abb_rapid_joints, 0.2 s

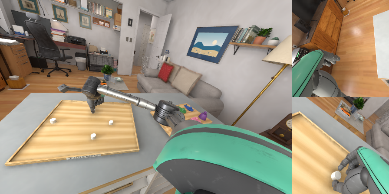R joints 72 54 -54 100 37 -91 72, 625 -316 29, 0 0 -100, 79 -61 1, 14, tips 15 26 124, 15 68 125, 6 43 74, -10 40 66, -22 39 59. L joints 126 55 -53 109 89 -115 51, 447 220 385, 0 0 -100, -100 0 0, 96, tips 15 12 123, 21 -106 124, 4 -106 125, -13 -107 122, -28 -104 102. Torso joints 151. Base. Head -55 20. Camera 178 -77 415, 43 -77 -47, -79 -57 21
T_ROB_R: MoveAbsJ [72.4,53.9,-54.3,100.1,36.8,-90.7,72.4], vmax, fine, tool0;
T_ROB_R: g_MoveTo 14.1;
T_ROB_R: Set_thumb [14.6,26.4,124.0];
T_ROB_R: Set_index [15.1,67.6,125.1];
T_ROB_R: Set_middle [6.2,43.3,74.2];
T_ROB_R: Set_ring [-9.8,40.2,66.0];
T_ROB_R: Set_little [-21.7,39.3,59.2];
T_ROB_L: MoveAbsJ [126.2,54.8,-53.1,108.9,88.9,-115.5,50.9], vmax, fine, tool0;
T_ROB_L: g_MoveTo 96.0;
T_ROB_L: Set_thumb [15.1,12.0,123.1];
T_ROB_L: Set_index [21.1,-105.7,124.2];
T_ROB_L: Set_middle [4.0,-106.2,125.3];
T_ROB_L: Set_ring [-12.5,-106.9,121.5];
T_ROB_L: Set_little [-28.1,-104.4,102.2];
Set_torso [150.9];
Set_base [0.0,0.0,0.0];
Set_head [-55.2,20.3];

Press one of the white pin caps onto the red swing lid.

T_ROB_R: MoveAbsJ [72.3,53.9,-54.4,100.1,36.7,-90.6,72.5], vmax, fine, tool0;
T_ROB_R: Set_thumb [14.8,26.8,124.0];
T_ROB_R: Set_index [14.7,66.6,125.2];
T_ROB_R: Set_middle [6.2,43.5,74.5];
T_ROB_R: Set_ring [-9.9,40.4,66.0];
T_ROB_R: Set_little [-21.5,39.2,59.2];
Set_base [-0.1,0.0,0.0];
